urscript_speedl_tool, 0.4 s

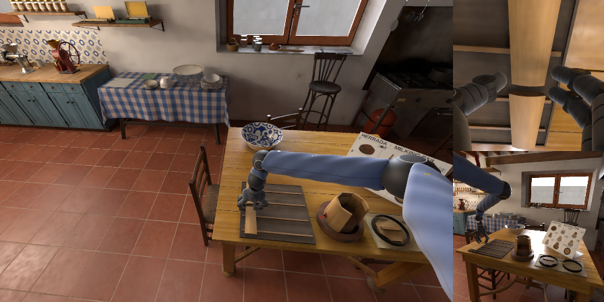R 130 885 547, 0 99 10, -100 -1 9, 56, tips 0 -40 176, 15 39 178, -15 38 178. Base. Camera 1737, 0 66 75, 100 0 0

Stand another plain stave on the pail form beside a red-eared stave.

speedl(in_tool([0.005, -0.001, 0.047, 0.00, 0.00, 0.00]), a=5)
rq_move(161)
set_thumb([0.000, 0.000, 0.000])
set_index([0.000, 0.000, 0.000])
set_middle([0.000, 0.000, 0.000])
set_base([0.000, 0.000, 0.000])
